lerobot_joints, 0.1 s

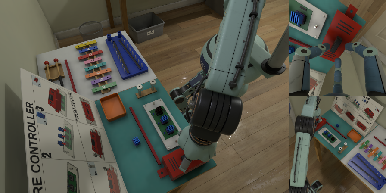R joints -47 38 74 -9 62 -45, 397 433 883, 0 0 -100, -9 100 0, 40, tips 0 -28 147, 24 14 147, -24 15 146. Torso joints 185. Camera 573 555 1420, -19 -56 -81, -94 33 -1
{"j1.pos": -46.6, "j2.pos": 37.6, "j3.pos": 73.6, "j4.pos": -8.7, "j5.pos": 61.7, "j6.pos": -45.1, "grip.pos": 28, "thumb_x.pos": 0.0, "thumb_y.pos": -28.3, "thumb_z.pos": 146.6, "index_x.pos": 24.1, "index_y.pos": 13.8, "index_z.pos": 146.7, "middle_x.pos": -23.9, "middle_y.pos": 14.6, "middle_z.pos": 146.0, "t1.pos": 184.5}

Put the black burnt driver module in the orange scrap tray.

{"j1.pos": -46.7, "j2.pos": 37.1, "j3.pos": 73.4, "j4.pos": -8.6, "j5.pos": 62.4, "j6.pos": -45.2, "grip.pos": 28, "thumb_x.pos": 0.0, "thumb_y.pos": -28.3, "thumb_z.pos": 146.1, "index_x.pos": 24.5, "index_y.pos": 13.9, "index_z.pos": 146.9, "middle_x.pos": -23.8, "middle_y.pos": 14.6, "middle_z.pos": 146.1, "t1.pos": 184.5}
